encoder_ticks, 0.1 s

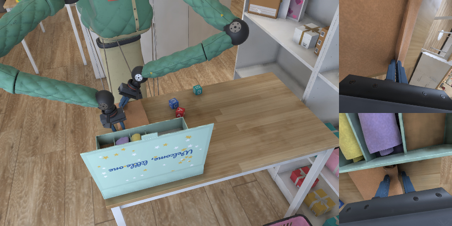R joints 71 56 -109 120 -117 57 80, 563 -223 19, 2 16 -99, -15 -98 -16, 32. L joints 72 20 -121 122 39 -37 114, 392 -160 26, -9 -58 -81, -12 -80 58, 4. Torso joints 836. Base. Camera 1492 -335 962, -67 28 -68, 42 91 -4
2855,2687,805,3413,712,2697,2956,32,2867,2277,673,3438,2493,1633,3341,4,836,0,0,2048

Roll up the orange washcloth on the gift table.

2855,2686,804,3411,711,2698,2957,32,2904,2225,656,3434,2550,1550,3358,2,836,0,0,2048
